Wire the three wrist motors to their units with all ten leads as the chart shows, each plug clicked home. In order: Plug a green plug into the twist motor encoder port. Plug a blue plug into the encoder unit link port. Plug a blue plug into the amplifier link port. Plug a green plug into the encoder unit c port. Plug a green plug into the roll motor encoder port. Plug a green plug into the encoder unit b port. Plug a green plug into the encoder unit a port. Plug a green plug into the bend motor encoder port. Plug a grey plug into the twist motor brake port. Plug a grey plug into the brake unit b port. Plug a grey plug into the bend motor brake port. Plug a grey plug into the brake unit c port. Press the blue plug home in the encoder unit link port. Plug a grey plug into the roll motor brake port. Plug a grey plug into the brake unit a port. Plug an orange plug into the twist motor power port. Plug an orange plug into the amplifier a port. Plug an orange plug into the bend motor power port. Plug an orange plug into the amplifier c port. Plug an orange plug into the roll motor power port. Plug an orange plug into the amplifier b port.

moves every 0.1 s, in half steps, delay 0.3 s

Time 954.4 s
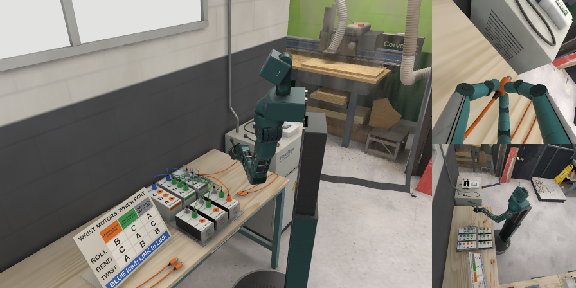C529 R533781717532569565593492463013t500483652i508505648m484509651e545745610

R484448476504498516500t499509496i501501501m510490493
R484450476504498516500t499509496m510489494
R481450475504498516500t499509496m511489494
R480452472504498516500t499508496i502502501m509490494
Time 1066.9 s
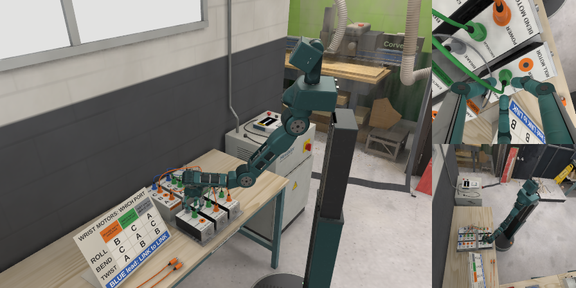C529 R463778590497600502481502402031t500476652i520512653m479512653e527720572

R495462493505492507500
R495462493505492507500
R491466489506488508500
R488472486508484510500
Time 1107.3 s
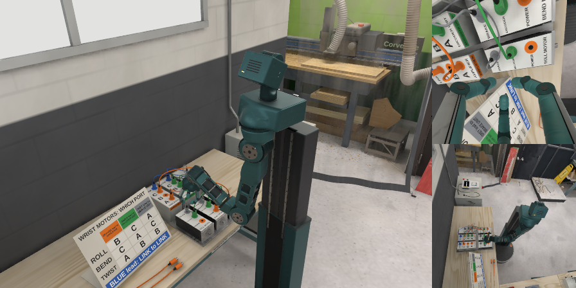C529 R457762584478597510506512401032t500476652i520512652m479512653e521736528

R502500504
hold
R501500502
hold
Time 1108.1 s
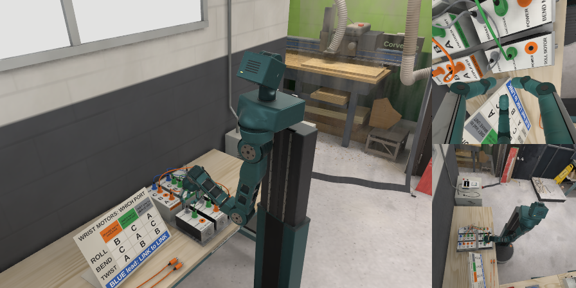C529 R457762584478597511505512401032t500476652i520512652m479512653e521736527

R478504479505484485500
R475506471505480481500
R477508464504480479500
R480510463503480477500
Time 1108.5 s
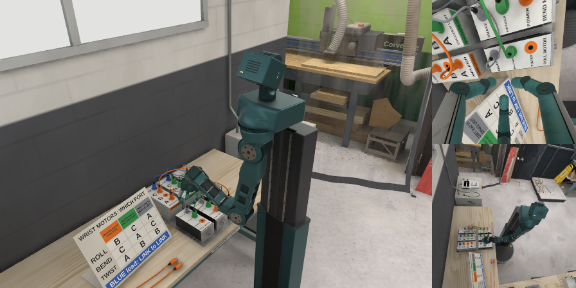C529 R455762583482598511511513401032t500476652i520512652m479512653e519736528

R484516461503480475500
R483518459503480477500
R485518459503480477500
R486518456503480475500
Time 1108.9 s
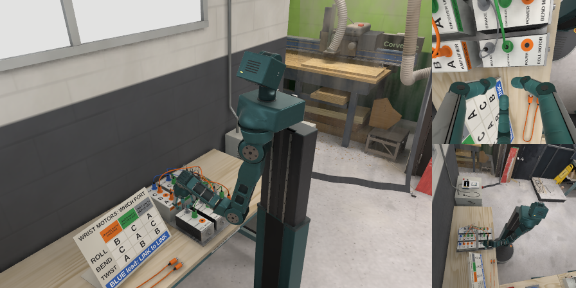C529 R451764575496599513527513405032t500476652i520512652m479512653e515735527

R488520455501480476500
R490520454502480478500
R491522456503480477500
R491522456503480477500
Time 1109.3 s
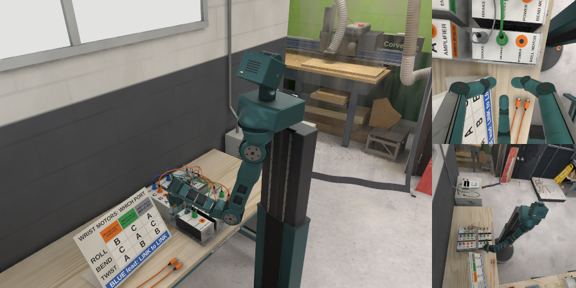C529 R448768566512598516543509410032t500476652i520512652m479512653e511735526

R490520454503480477500
R491520452502480478500
R492520454502480478500
R494520455503478477500
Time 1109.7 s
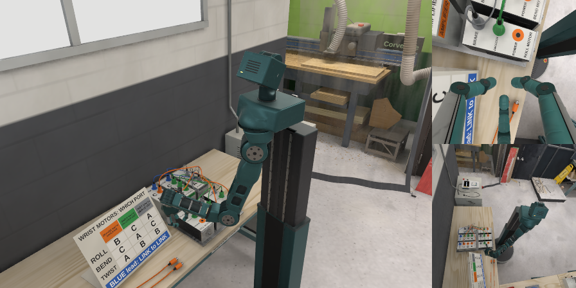C529 R447773557526594521557503418032t500476652i520512652m479512653e507734523

R495520452503478477500
R495520452504480479500
R495520452504480479500
R495518452504478479500
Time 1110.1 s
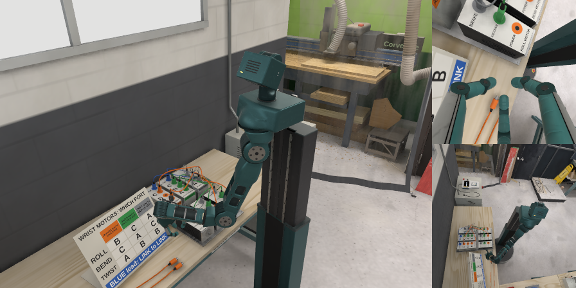C529 R446777547538588529569494428032t500476652i520512652m479512653e502732520

R498518453502478480500
R498518453502478480500
R500516452504478479500
R500516452504478479500
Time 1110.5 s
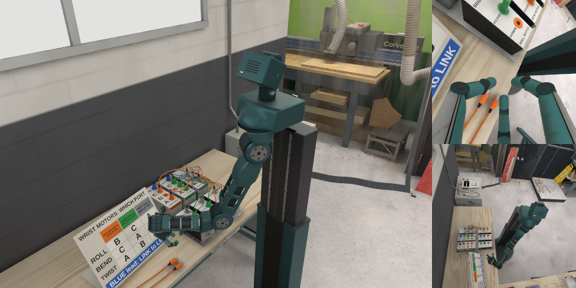C529 R445781537546580539578485439032t500476652i520512652m479512653e498731515

R501516450503478481500
R499516451501478482500
R502512462503482486500
R502506478501488491500
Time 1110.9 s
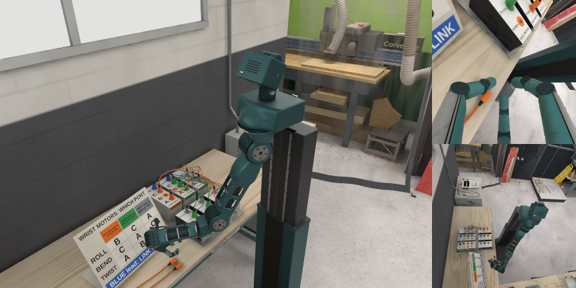C529 R445784527551571549583474451032t500476652i520512652m479512653e494728510

R501502491
hold
R500500500
hold
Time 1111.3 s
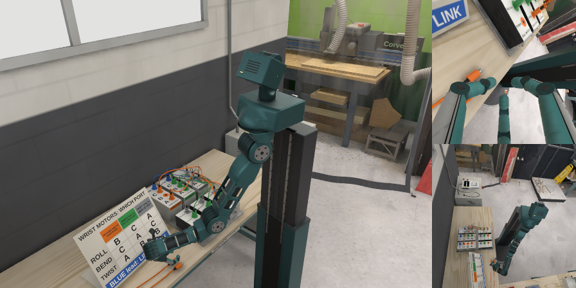C529 R445786521551565556586467461032t500476652i520512652m479512653e491726505

R500502500
R500510500e499510498
R500526500e499526498
R500542500e497538499
R500550500e497540497
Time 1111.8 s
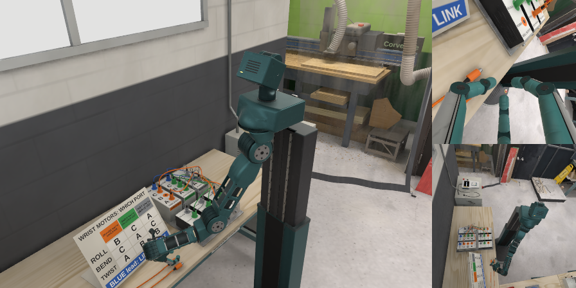C529 R445786521551566556586467461032t500476652i520512652m479512653e491726505

R500548500e497538497
R500542500e497538499
R500538500e500540500
R500530500e503544501
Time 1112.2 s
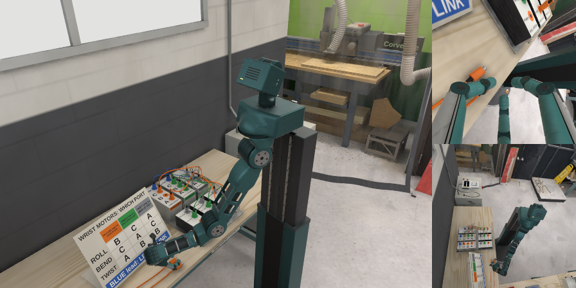C529 R445794521551566556586467461032t500476652i520512652m479512653e490732504

hold
hold
hold
hold
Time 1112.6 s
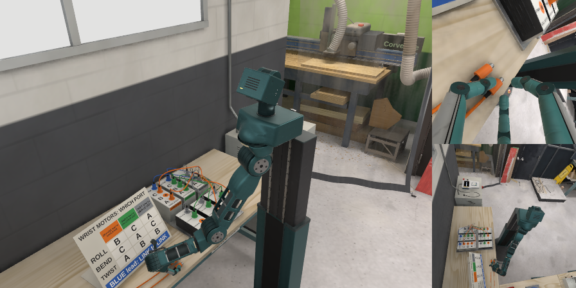C529 R445803521551566556586467461032t500476652i520512652m479512653e490741504

hold
Rt500502500i499500500m501499500
R500504500t500503499i496498498m505497498
R500508500t500501500i499500500m501499500
R500510500
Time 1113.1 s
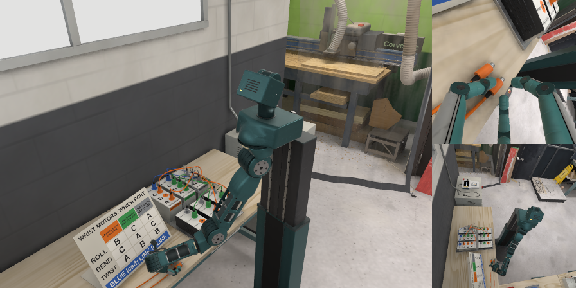C529 R445803521551566556586467461032t500476652i520512652m479512653e491742505

R503510501
R502510499501498502500
R502512499
R500512500
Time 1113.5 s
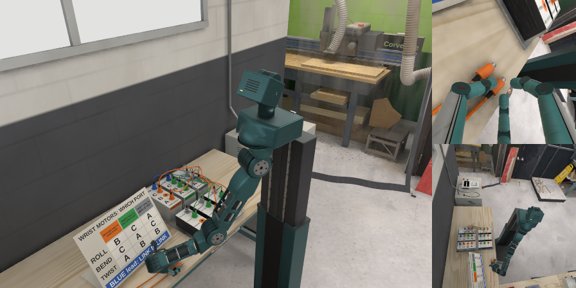C529 R445804521551566556586467461028t500477652i519511652m481511652e490741504

R498510501498500501500
hold
hold
hold
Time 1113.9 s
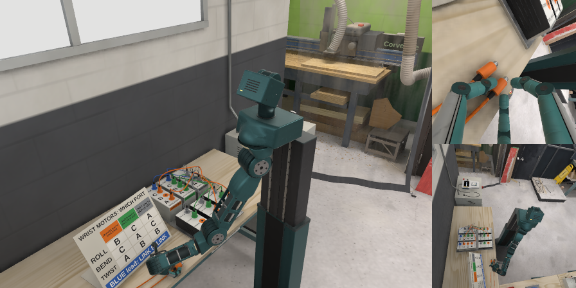C529 R446807521550566556586467461028t500477652i519511652m481511653e490741504

R502502499
hold
R500502500498498501500
R498502501
hold
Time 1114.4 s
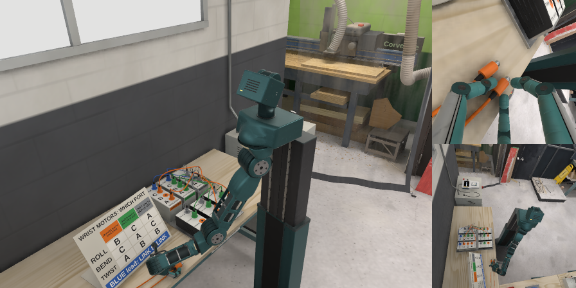C529 R445807521550566556586467462028t500477652i519511652m481511653e490741504

hold
R500500500499500498500
hold
hold
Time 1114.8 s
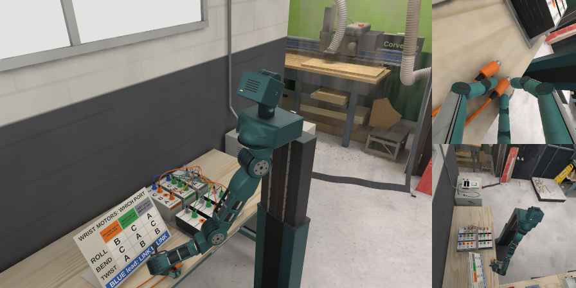C529 R445808521549567556587467463028t500477652i519511652m481511653e491741505

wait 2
R500502500
hold
R499504498
hold
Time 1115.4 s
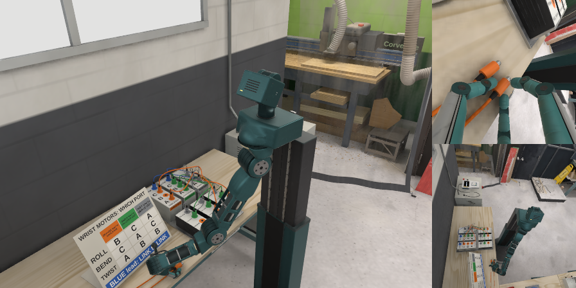C529 R445808521550567555587466463028t500477652i519511652m481511653e490741504

hold
R500502500
R500504500
R500504500
hold
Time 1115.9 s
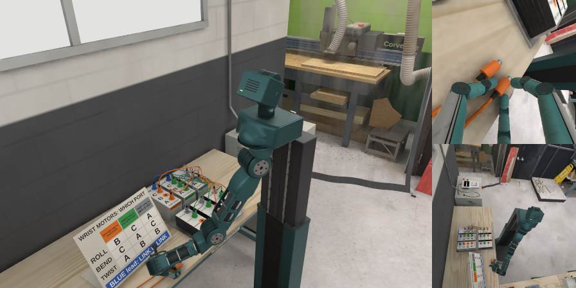C529 R445808520550567555587466463028t500477652i519511652m481511653e490741504

R500504500
R500500500
hold
hold
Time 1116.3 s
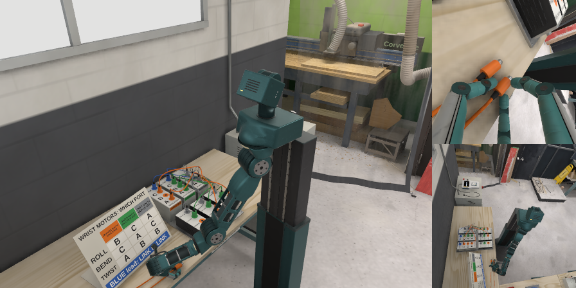C529 R445809520550567555587466463028t500477652i519511652m481511652e489741504

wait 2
Rm499501500
hold
R498502501
hold
Rm498501501
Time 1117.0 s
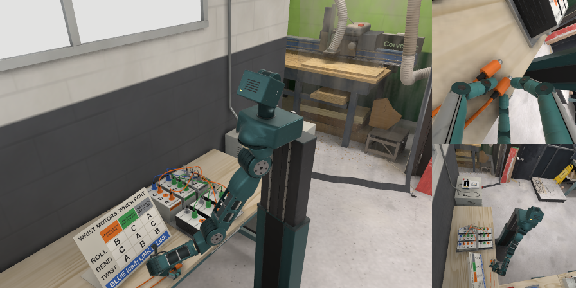C529 R445809520550567555587466463028t500477652i519511652m481511652e490741504

R500502500
Rt500504500i496498500m503498500
R500504500
Rt500504500i496498500
Rt500501500i499500500m501500500
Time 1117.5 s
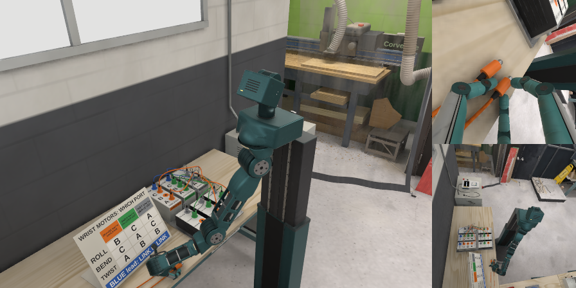C529 R445809520550567555587466463028t500477652i519511652m481511652e489741504

Rt500505498i494497497m506496497
Rt500510495i489493493m512493493
Rt500513494i486492492m516491492
hold
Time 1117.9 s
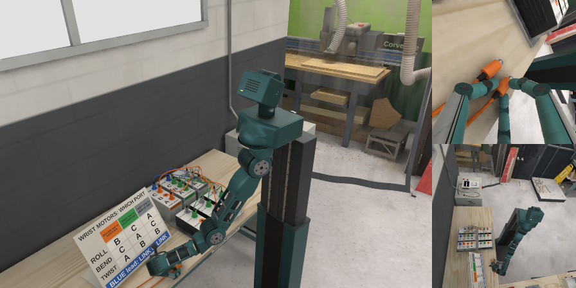C529 R445809520550567555587466463022t500480653i516509652m483510652e489741504

Rt500511495i489494494
hold
hold
R500498500
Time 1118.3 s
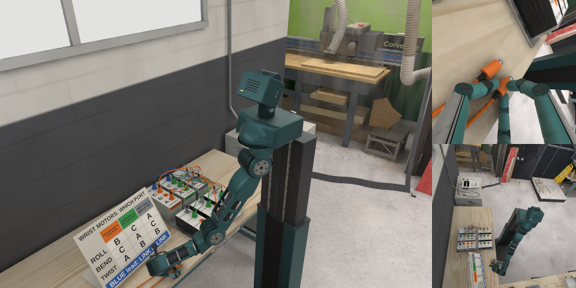C529 R445809520550567556586466463017t500481652i512507650m484509652e489741504

R500492500i491495496m515491492
R500488500
R501486502t500508496i499500500m510494494
R501484502i501501500m510493494
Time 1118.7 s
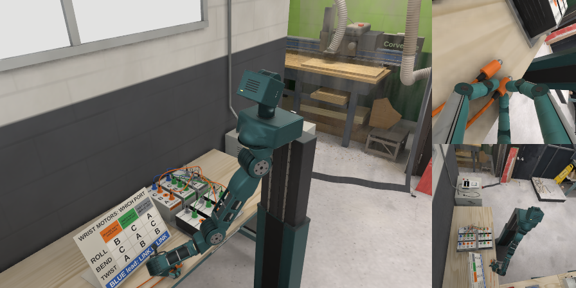C529 R445809520550567556586466463016t500481652i510506649m484509652e489741504

R501486502m510493494
R500492500m510493494
Rm510493495
Rm510492495
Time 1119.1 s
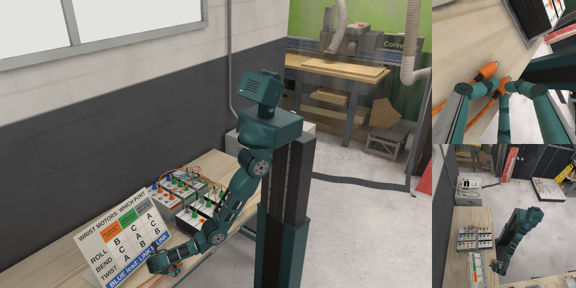C529 R445806521550567555587467463016t500481652i509505649m484509651e491742505

Rm509492495
R500498500501502502500t500509496i498499500m511491494
R502494506500504504500m511491493
R503490512499508509500t500510496m511490493
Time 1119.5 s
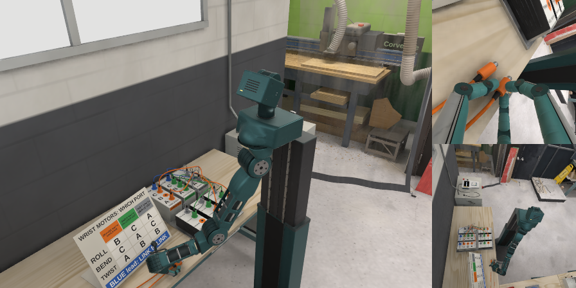C529 R445805521550567555587466463016t500481652i510506649m484509652e491742505

R507484521500512515500m511490493
R509478527500514520500m511490493
R510476528500516522500m511490493
R508476529498516522500m511490493
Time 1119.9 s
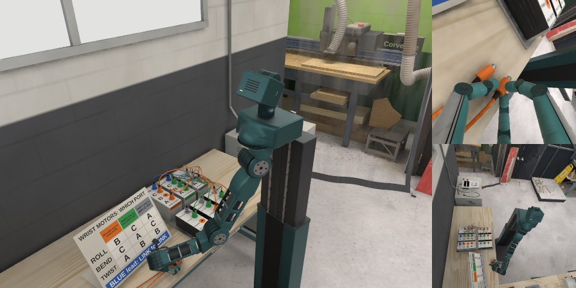C529 R446804522549569553586471459016t500481652i510506649m484509651e493743506

R509478527498516522500t499510495m511490493
R509480527498514522500t499510495m511489493
R510480528498514522500t499510495m511489493
R512480530497514523500i499500500m511489493
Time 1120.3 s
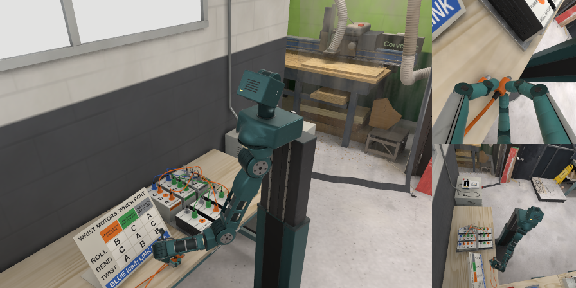C529 R447799528542578547585484450016t500481652i510506649m484509651e500747511

R513478527497514523500m511489493
R513478525497514523500t499510495m511489492
R513480525498514522500t499510495m511489492
R514480529498514522500t499510495m511489492
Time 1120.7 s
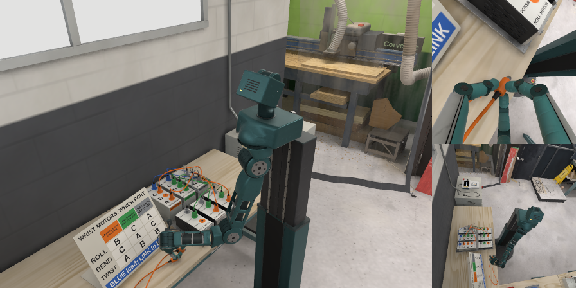C529 R449795534533585541581497441015t500481652i510506649m484509651e508750515

R515478531497514523500t499510495m511488492
R517476530497512523500t499510495m511488492
R516476528497512523500t499510495i500500501m511488492
R515478526497514523500t499511495m511488492
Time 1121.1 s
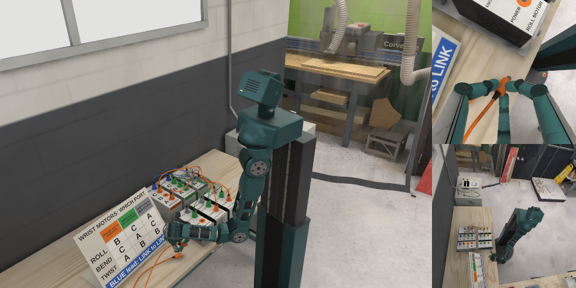C529 R452791539522591536574509433015t500481651i510506649m484509651e515752517

R515478526497514523500t499511495m511488492
R516476528497512523500t499511495m511488492
R516476528497512523500t499511495i500500499m511488492
R516476528497514523500t499511495m511488492
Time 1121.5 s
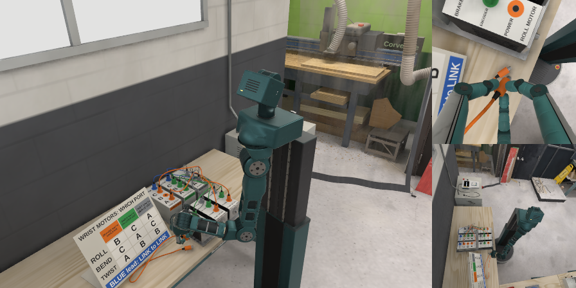C529 R455786545509595531564518426016t500481651i510506650m484509651e523753520

R519476529498514522500t499511495m511488492
R520476528499514524500t499511495m511488492
R520478528497514525500t499511495m511488492
R520478528497514523500t499511495m511488492
